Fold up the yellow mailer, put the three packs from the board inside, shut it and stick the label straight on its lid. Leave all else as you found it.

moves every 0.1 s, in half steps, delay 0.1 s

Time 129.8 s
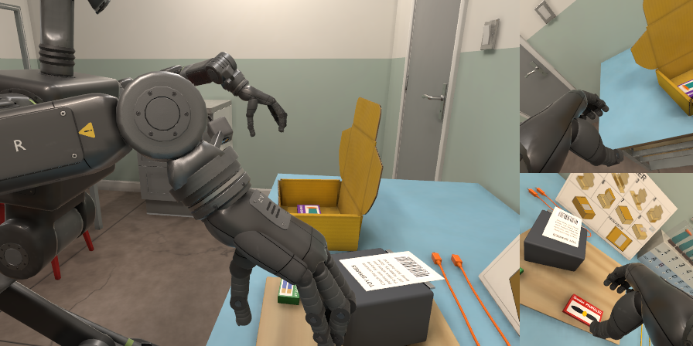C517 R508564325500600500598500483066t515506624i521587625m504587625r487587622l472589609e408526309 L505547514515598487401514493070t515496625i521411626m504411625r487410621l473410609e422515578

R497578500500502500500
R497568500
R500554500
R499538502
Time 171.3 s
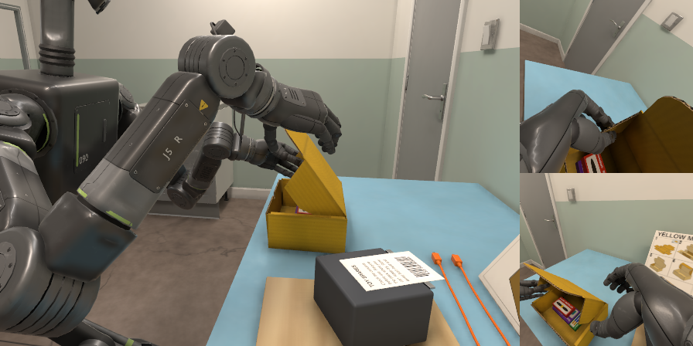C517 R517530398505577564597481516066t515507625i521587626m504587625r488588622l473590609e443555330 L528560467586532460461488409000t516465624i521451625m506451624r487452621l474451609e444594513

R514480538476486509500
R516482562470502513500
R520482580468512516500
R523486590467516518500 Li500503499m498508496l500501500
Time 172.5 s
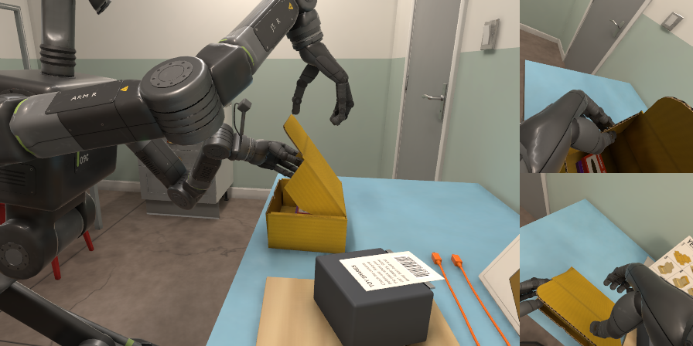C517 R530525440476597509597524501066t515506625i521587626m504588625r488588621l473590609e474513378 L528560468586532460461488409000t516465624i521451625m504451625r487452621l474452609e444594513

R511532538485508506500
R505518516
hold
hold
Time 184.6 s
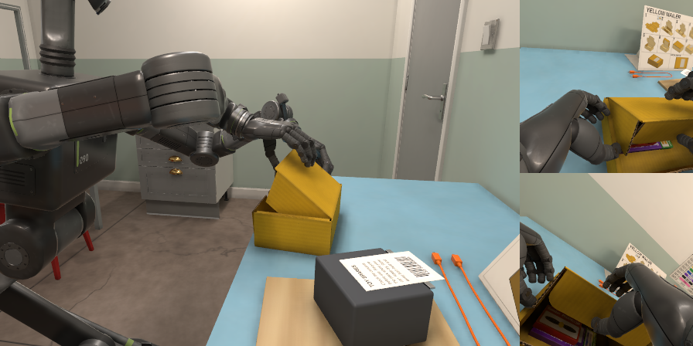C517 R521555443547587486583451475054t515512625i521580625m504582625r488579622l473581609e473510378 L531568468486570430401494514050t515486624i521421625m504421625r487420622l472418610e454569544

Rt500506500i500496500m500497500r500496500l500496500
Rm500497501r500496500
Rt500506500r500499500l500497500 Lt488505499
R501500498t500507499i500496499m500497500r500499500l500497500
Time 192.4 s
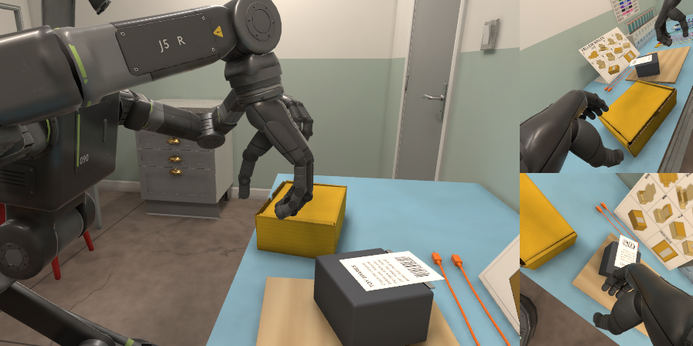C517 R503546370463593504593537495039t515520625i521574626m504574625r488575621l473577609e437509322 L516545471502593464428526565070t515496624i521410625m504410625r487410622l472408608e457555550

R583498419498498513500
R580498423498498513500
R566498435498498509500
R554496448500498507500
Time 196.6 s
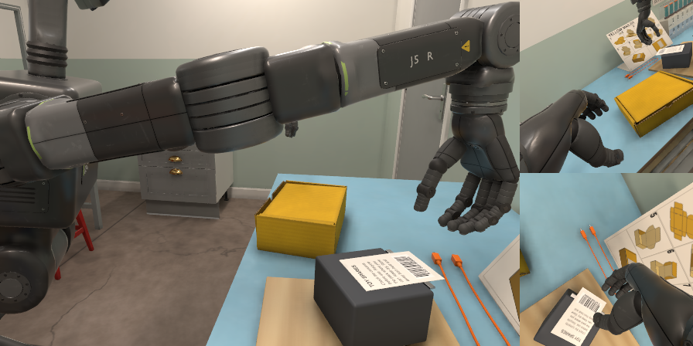C517 R561551364448585487582553522039t515520625i521574626m504574625r488575621l473577609e493511343 L509545484512593466412526541070t515496624i521410625m504410625r487410622l472408608e430555542

R491548496
R492544497
R494542498
R492540497
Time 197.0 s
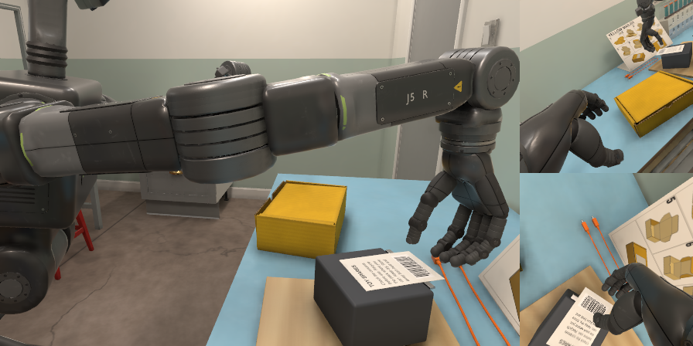C517 R559561363449585486582553522039t515520625i521574626m504574625r488575621l473577609e491516337 L509545484512593466412526541070t515496624i521410625m504410625r487410622l472408608e430555542

R484524495
R473510492e489500472
R470498493
R472494494t500504500i500497500m500498501r500497500l500496500
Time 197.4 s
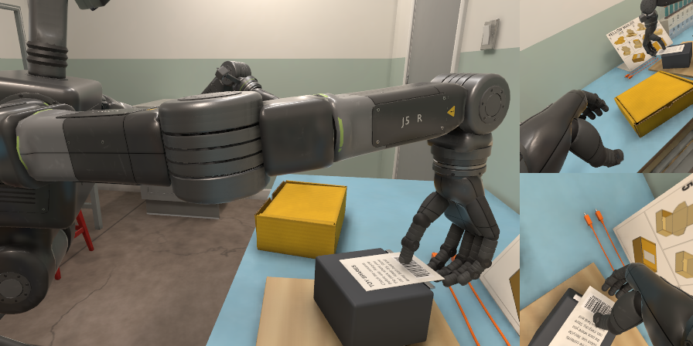C517 R557567362449585486582553522039t515520625i521574626m504574625r488575621l473577609e490519333 L510545484512593466412526541070t515496624i521410625m504410625r487410622l472408608e430555542

R482488497t500506500i500494500m500496501r500495500l500494500
R496480499t500506500i500492500m500493501r500493500l500492500
R503476502t500506500m500494500
R505478504t500507500i500494500m500492500r500494500l500493500
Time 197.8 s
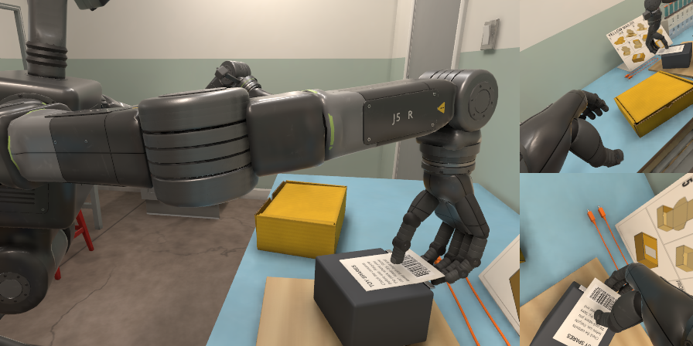C517 R554566361449585486582553522029t515525625i521568626m504570626r488570621l473571609e487518329 L509545484512593466412526541070t515496624i521410625m504410625r487410622l472408608e430555542

R503480502i500494500m500494500r500493500
R500484503t500505500i500494500m500494500r500495500l500496500
R499486502t500506499i500494499m500494499r500495500l500496500
R499490502t500506499i500494499m500494499r500495500l500496500
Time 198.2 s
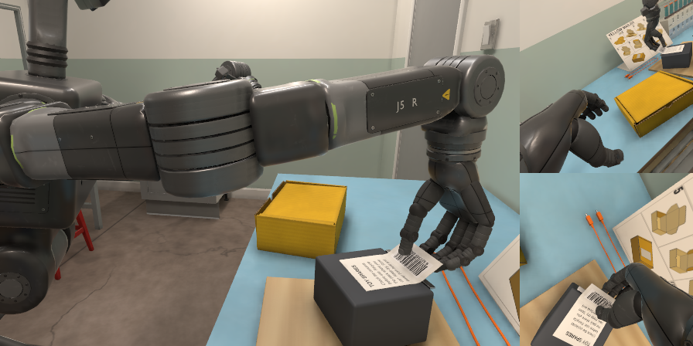C517 R555562362449585486582553522014t515532625i521561626m504561626r488562621l472564609e488516331 L509545484512593466412526541070t515496624i521410625m504410625r487410622l472408608e430555542

Rt500505500i500495500m500494500r500495500l500496500
R497496500t500503500i500496500m500495500r500495500l500496500
Rt500504500i500496500m500495500r500495500l500496500
Rt500505500i500496500r500495500l500496500
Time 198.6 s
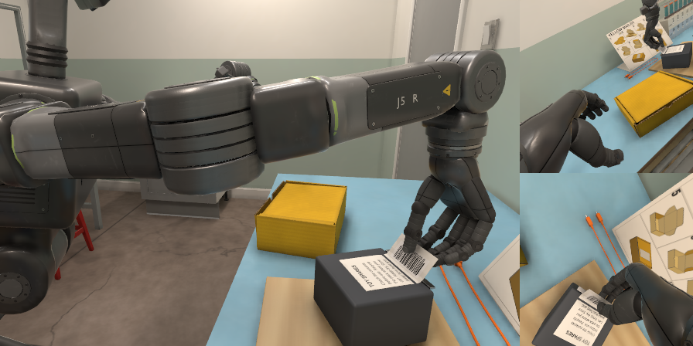C517 R555561362449585486582553522001t515538624i521554625m504554626r488556622l472559609e488516331 L509545484512593466412526541070t515496624i521410625m504410625r487410622l472408608e430555542

Rt500501500i500499500m500499500r500495500l500495500
Rt501511496i499495498m501497498r500494500l500493500
Rt502522490i499490495m501494496r500496500
Rt503528486i499486493m501492495
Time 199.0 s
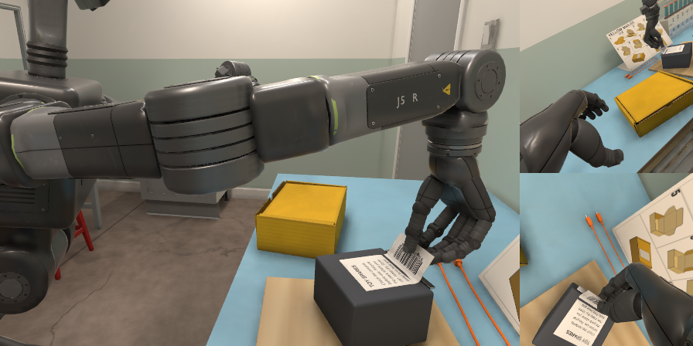C517 R555561362449585486582553522000t515540625i521552625m504552626r487549622l472553609e488516331 L509545484512593466412526541070t515496624i521410625m504410625r487410622l472408608e430555542

Rt503526487
Ri498484493m500490496l500499500
hold
Rm500490495
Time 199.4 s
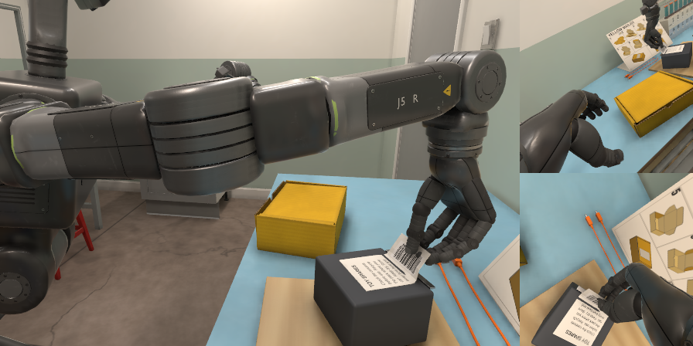C517 R555561362449585486582553522000t516542623i523552625m505552625r487547622l472549609e488516331 L509545484512593466412526541070t515496624i521410625m504410625r487410622l472408608e430555542

hold
R495492504
R492484501
R487476500
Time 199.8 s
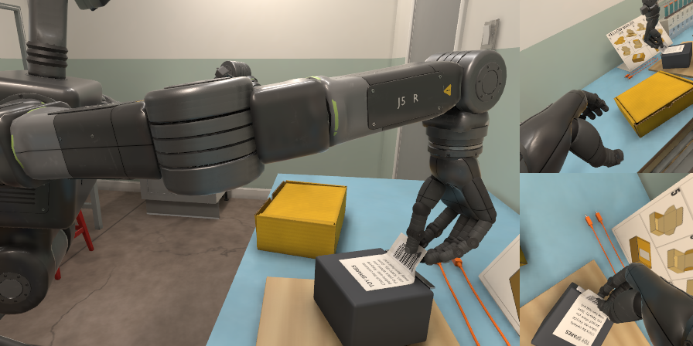C517 R555561361449585486582553522000t517542624i525551625m502551625r487547622l472549609e488516331 L510545484512593466412526541070t515496624i521410625m504410625r487410622l472408608e430555542

R484470501
R484468498
R485464496
R481458496i495484492m503490494
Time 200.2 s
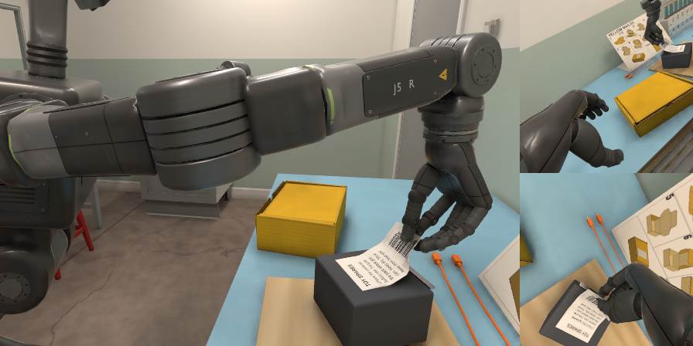C517 R553556362449585486582553522000t517542624i525551625m502551625r487547622l472549609e487514330 L509545484512593466412526541070t515496624i521410625m504410625r487410622l472408608e430555542

R476452495
R470446493
R470438493t505525488i500484493m500491496e486470489
R469432492
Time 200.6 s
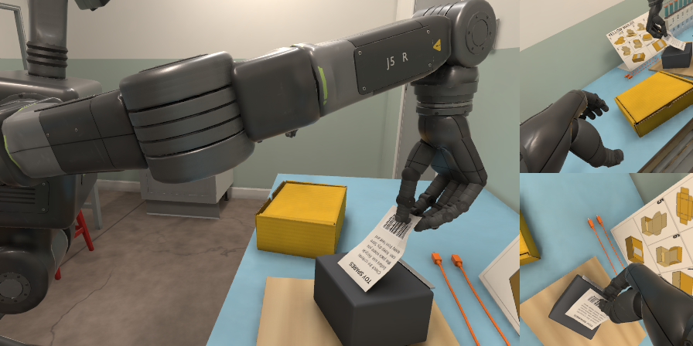C517 R549547360449585486582553522000t514542623i518552625m506551625r487547622l472549609e485511327 L509545484512593466412526541070t515496624i521410625m504410625r487410622l472408608e430555542

R467426491
R472442494t501526487i493485492m500489493
R486466499
hold
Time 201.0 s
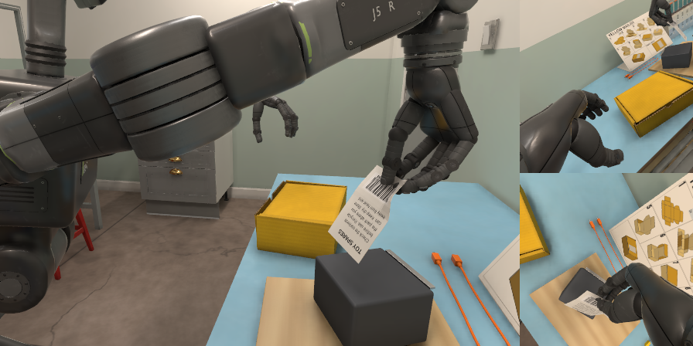C517 R543534359449585486582553522000t517542624i525550625m506553626r487547622l472549609e482505325 L509545484512593466412526541070t515496624i521410625m504410625r487410622l472408608e429555542

hold
R497498500
R494498505t505525488i499485492m498489494 L495498496t500502500i500498500m500498500r500497500l500498499
R487496535500508500500 L488506476499502492500t500504500i500496500m500496500r500495500l500497499
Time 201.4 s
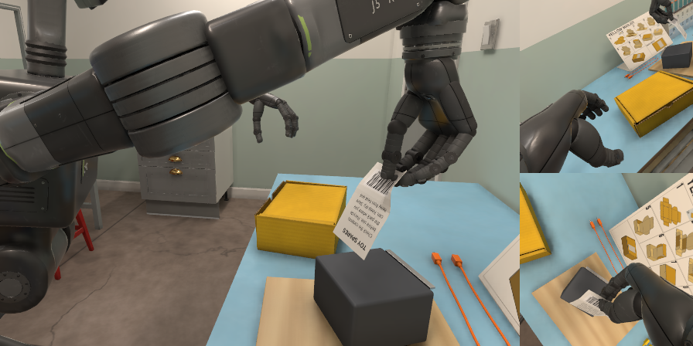C517 R543533359449585486582553522000t515542623i521551625m507552625r487547622l472549609e482505325 L510545484512593466412526541070t515496624i521410625m504410625r487410622l472408608e430555542

R477494568500518500500 L477518453499504482500t500502500i500498500m500498500r500498500l500498499
R472496589500522500500 L473524440498506479500t500506500i500494500m500494500r500495500l499494497
R469496592500524500500e510492523 L472522437498506479500t500503500i500498500m500498500r500498500l500497499
R470496590500524500500e513486530 L473520435497508478500t500507500i500494500m500493500r500493500l500495498
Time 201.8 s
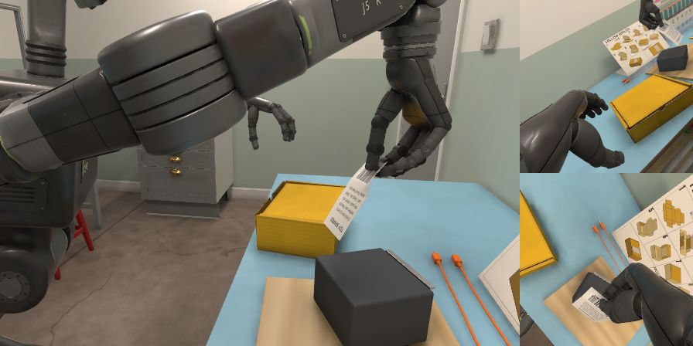C517 R540533367448585490583553516000t514543623i517553625m503551625r487547622l472549609e483505327 L507548478518592466415533542076t515499624i521407625m504407625r487407622l473407608e427559542

R473494590500524500500e514482535 L473520435498508476500t500502500i500498500m500498500r500497500l500499500
R475494591502522501500 L475522436497506478500t500507500i499494500m500493500r500493500l500495497
R476492592500522500500 L477518440498506479500t500507499i499494499m500492500r500493500l500494497
R475500591500522500500 L483512462498504486500i500494499r500494500
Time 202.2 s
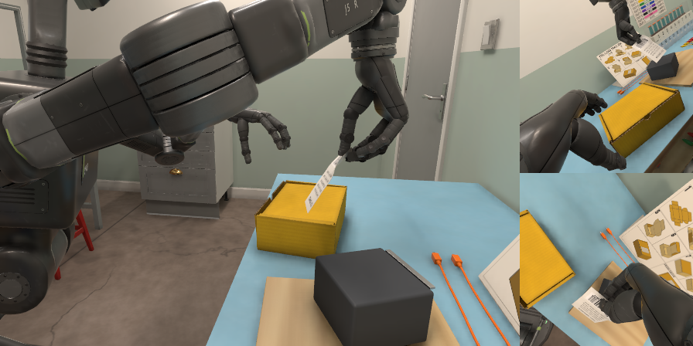C517 R534533388447585500585553500000t514543623i517553625m503551625r487547622l472549609e486502334 L502552464532587463424547545091t515506624i521400625m504401625r487400622l472401605e424568539

R470506590500520500500 L492504484l499496498
R469510589503518500500
R469512592503518500500e516492552
R470510590500518500500e514488558 L497498500
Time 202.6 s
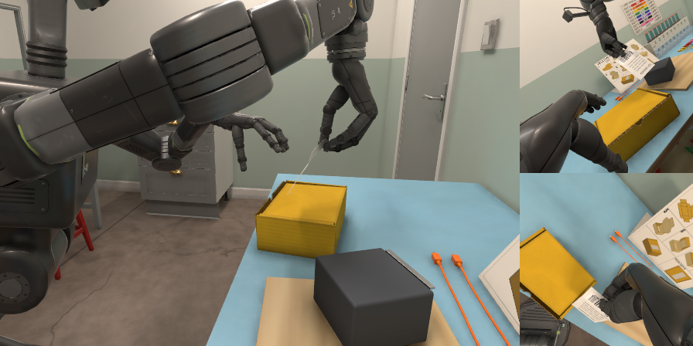C517 R529534406447585507584553489000t514543623i517553625m503551625r487547622l472549609e490501343 L501554459537585462428552546096t515512623i521394624m503394625r487394622l472396602e423571537

R470508587500518500500e511486558
R472508584500518500500e511494558
R477516575500518500500e511500556
R485526546
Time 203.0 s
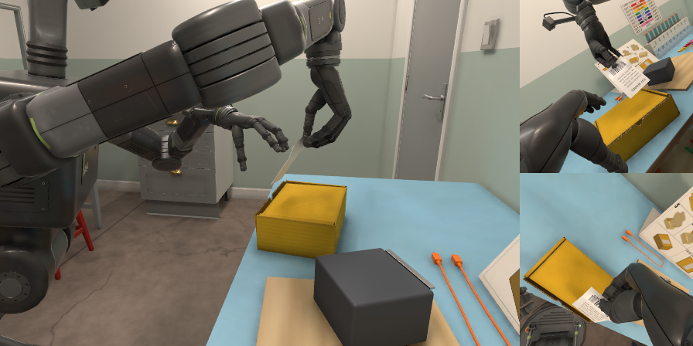C517 R525536422449585513582553480000t514543623i517553625m503551625r487547622l472549609e492498354 L501554459537585462428552546096t515512623i521394624m503394625r487394622l472396602e423571537

R494532518i503482492m502491495
R497524500t505524488
hold
hold
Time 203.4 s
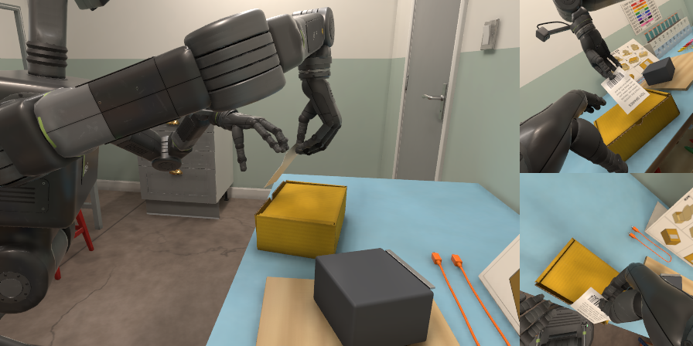C517 R522542431449585516581553474000t514543623i518552625m504551625r487547622l472549609e494501358 L501554459537585461428552546096t515512623i521394624m503394625r487394622l472396602e423571537

hold
hold
hold
hold
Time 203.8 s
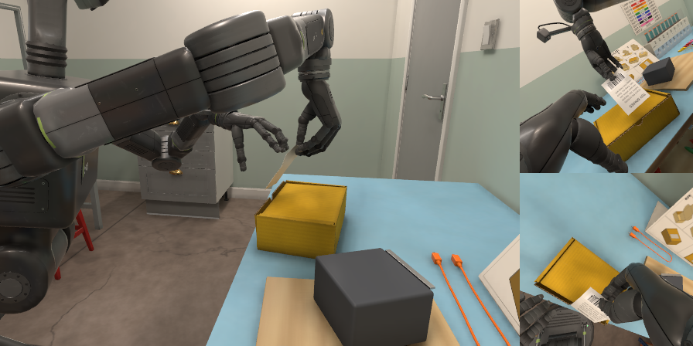C517 R522542431449585516581553474000t514543623i518552625m504551625r487547622l472549609e494501358 L500554459537585461428552546096t515512623i521394624m503394625r487394622l472396602e423571537

R500498497 L500498497
R501498496
Rt504523489m500490495
hold
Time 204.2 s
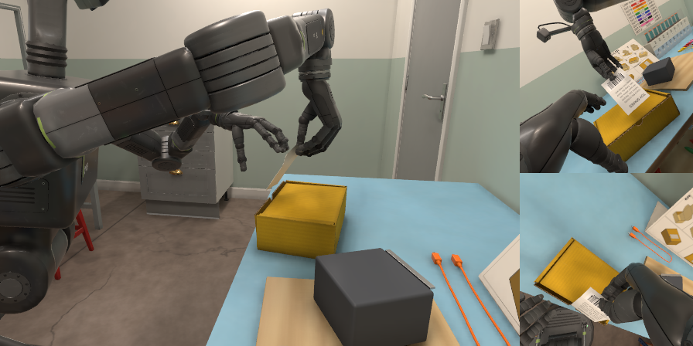C517 R523542430449585516581553474000t514543623i518552625m504551625r487547622l472549609e494501357 L501554459537585461428552546096t515512623i521394624m503394625r487394622l472396602e423571537

hold
hold
Rm502492496
hold
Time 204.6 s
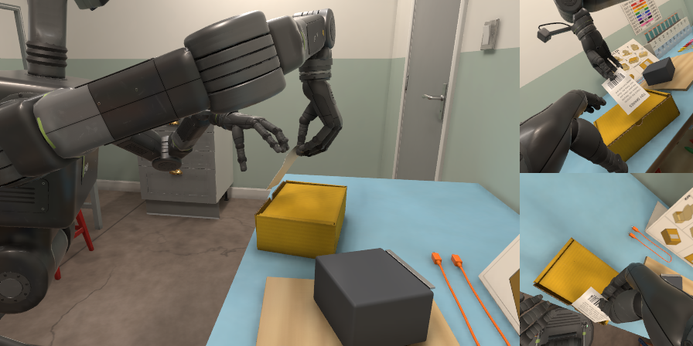C517 R523542430449585516581553474000t514543623i518553625m502551625r487547622l472549609e494501357 L501554459537585462428552546096t515512623i521394624m503394625r487394622l472396602e423571537

hold
Rm501491495
hold
hold
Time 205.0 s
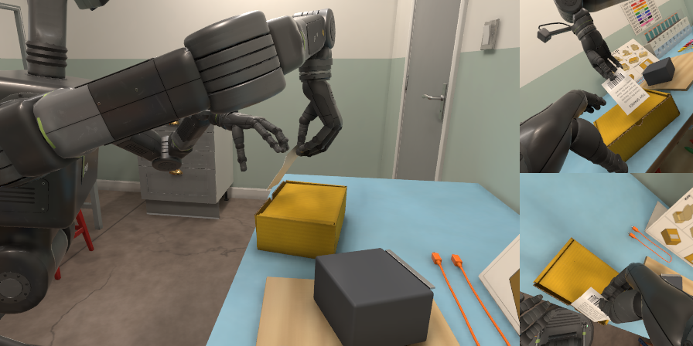C517 R523542430449585516581553474000t514543623i518553625m503551625r487547622l472549609e494501357 L501554459537585461428552546096t515512623i521394624m503394625r487394622l472396602e423571537

hold
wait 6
Rt503523489
hold
hold
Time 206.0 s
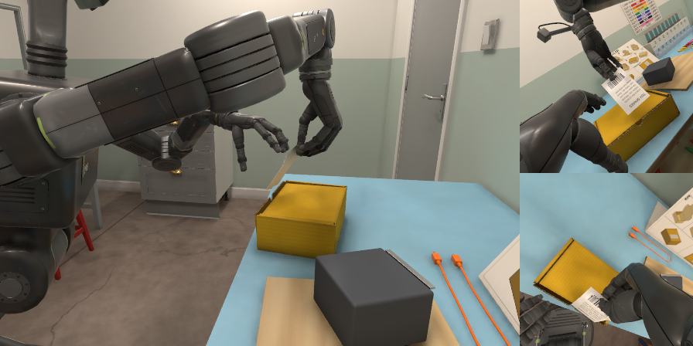C517 R523542430449585516581553474000t514543623i518553625m502551625r487547622l472549609e494501357 L501554459537585462428552546096t515512623i521394624m503394625r487394622l472396602e423571537

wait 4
Rt503522490i501481491
hold
hold
Ri499484492
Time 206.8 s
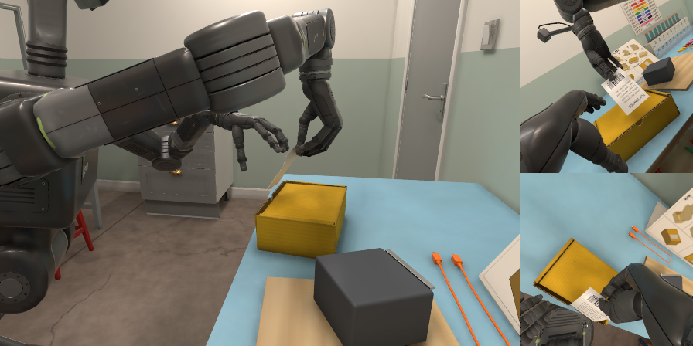C517 R523542430449585516581553474000t515542623i521552625m502551625r487547622l472549609e494501357 L501554459537585462428552546096t515512623i521394624m503394625r487394622l472396602e423571537

hold
hold
Rt501523489i498485493
hold
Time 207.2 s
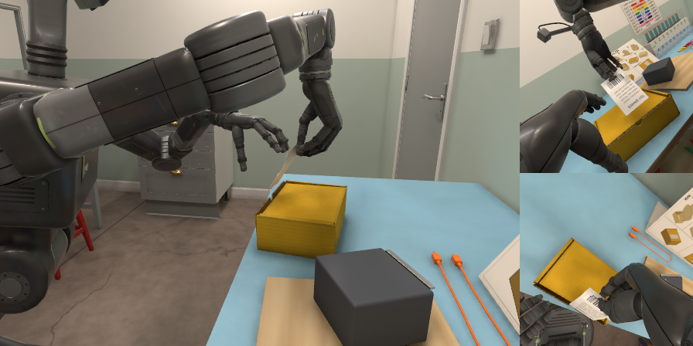C517 R523542430449585516581553474000t515542623i522552625m502551625r487547622l472549609e494501357 L501554459537585462428552546096t515512623i521394624m503394625r487394622l472396602e423571537

Ri496487495
Ri494491496m502490494
Ri495489495
Rt501522490i498484492
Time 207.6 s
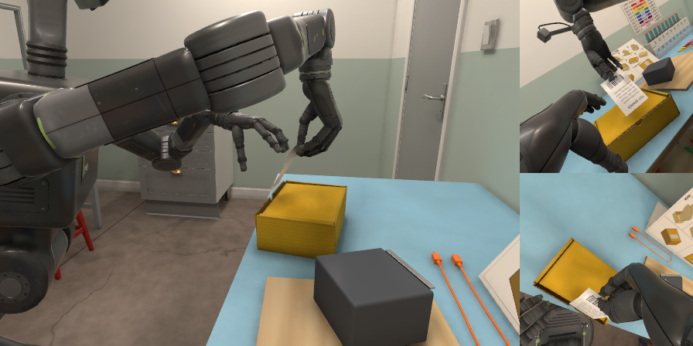C517 R523542430449585516581553474000t515542623i522553626m502551625r487547622l472549609e494501357 L501554459537585461428552546096t515512623i521394624m503394625r487394622l472396602e423571537

hold
Rt499522490i496486493m503491495
Rt497520491i493493497
Rt497514495i494494498m503490495
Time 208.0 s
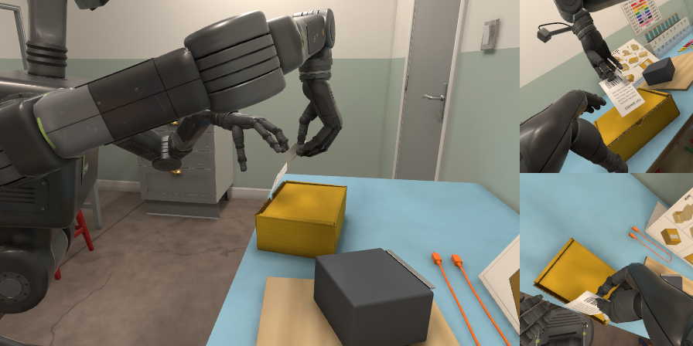C517 R523542430449585516581553474000t517542623i527550624m502552625r487547622l472549609e494501357 L501554459537585462428552546096t515512623i521394624m503394625r487394622l472396602e423571537

Rt499513495i496491496m502489494
Ri498487495
Rt501515494i498487494
hold
